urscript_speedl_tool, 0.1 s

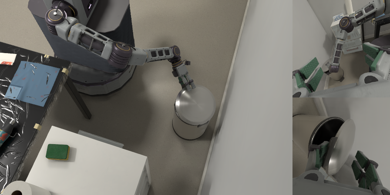R 192 1670 796, 43 60 -67, 28 -80 -53, 75. L -38 1225 1150, -13 41 -90, -98 8 17, 112. Camera 2119, -4 92 40, 100 4 0

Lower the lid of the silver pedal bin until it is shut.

speedl(in_tool([0.000, -0.128, 0.053, -0.02, -0.09, -0.01]), a=5) # right
rq_move(78) # right
speedl(in_tool([0.000, 0.000, 0.000, 0.00, 0.00, 0.00]), a=5) # left
rq_move(0) # left
